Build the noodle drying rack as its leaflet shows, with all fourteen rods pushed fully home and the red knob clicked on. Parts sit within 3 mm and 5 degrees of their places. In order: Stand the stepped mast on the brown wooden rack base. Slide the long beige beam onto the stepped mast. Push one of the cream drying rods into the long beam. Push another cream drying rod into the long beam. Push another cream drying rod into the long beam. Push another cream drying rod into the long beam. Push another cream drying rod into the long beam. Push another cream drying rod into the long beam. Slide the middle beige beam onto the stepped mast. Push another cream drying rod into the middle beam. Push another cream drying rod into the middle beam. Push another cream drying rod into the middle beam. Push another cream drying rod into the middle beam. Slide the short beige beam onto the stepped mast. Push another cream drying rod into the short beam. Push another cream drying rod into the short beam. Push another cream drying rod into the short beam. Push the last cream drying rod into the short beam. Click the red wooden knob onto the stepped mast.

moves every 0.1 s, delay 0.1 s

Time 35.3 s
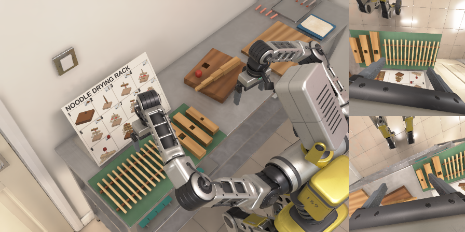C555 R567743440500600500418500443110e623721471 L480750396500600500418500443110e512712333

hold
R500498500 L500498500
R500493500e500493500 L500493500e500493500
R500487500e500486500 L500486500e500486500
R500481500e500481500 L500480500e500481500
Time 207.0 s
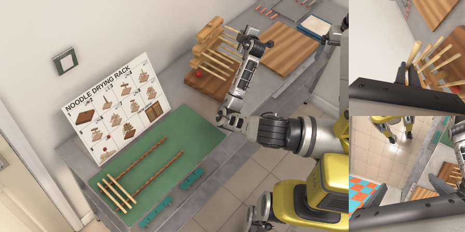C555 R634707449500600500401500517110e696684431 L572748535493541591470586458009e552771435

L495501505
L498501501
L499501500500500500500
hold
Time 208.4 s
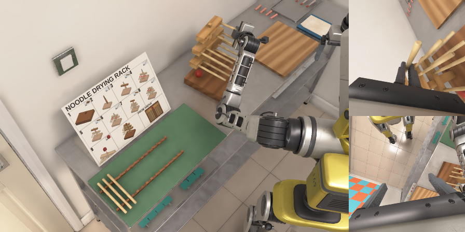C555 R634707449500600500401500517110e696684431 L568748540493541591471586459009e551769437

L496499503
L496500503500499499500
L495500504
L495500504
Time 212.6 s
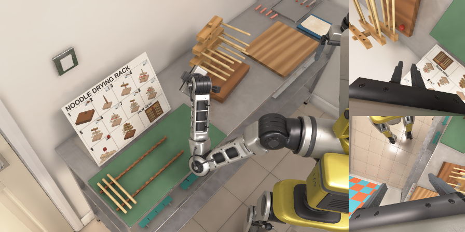C555 R634707449500600500401500517110e696684431 L509753468481566573447556436022e525775389

L469524456493501505500
L468523455493501505500
L468522454493501505500
L469521454493500505500
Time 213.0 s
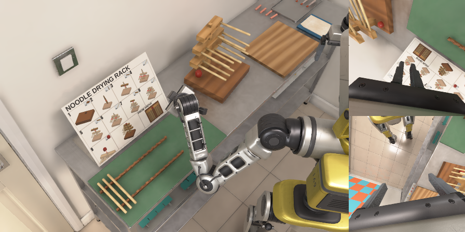C555 R634707449500600500401500517110e696684431 L494764447477571566441544432017e532779370

L470521455493500505500
L470521456493501505500
L470521456493501505500
L469521457493501505500
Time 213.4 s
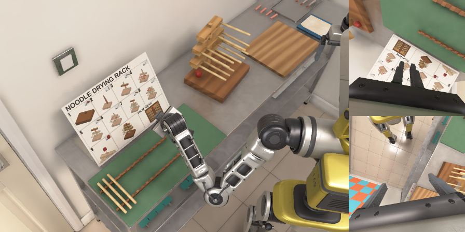C555 R634707449500600500401500517110e696684431 L483771430473575560438534430017e536779362

L469521458493501505500
L470522457493501505500
L470522457493501506500
L469521457493501506500
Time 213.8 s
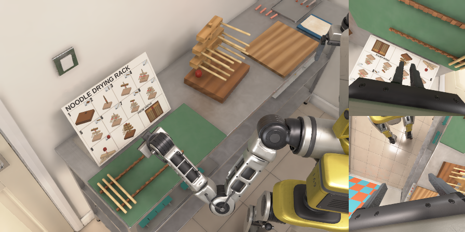C555 R634707449500600500401500517110e696684431 L468782410468579552434520428017e540776351

L468520456493501505500
L469521455493501505500
L470521455493501505500
L471522456494501505500
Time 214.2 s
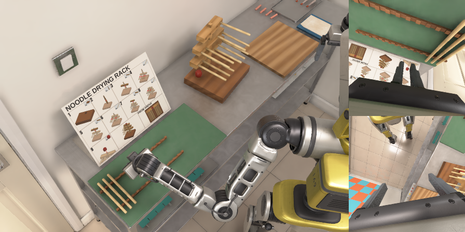C555 R634707449500600500401500517110e696684431 L455791391463581545431508428017e539772346

L473522460494501505500
L481523473495500504500
L490522487
L497514496
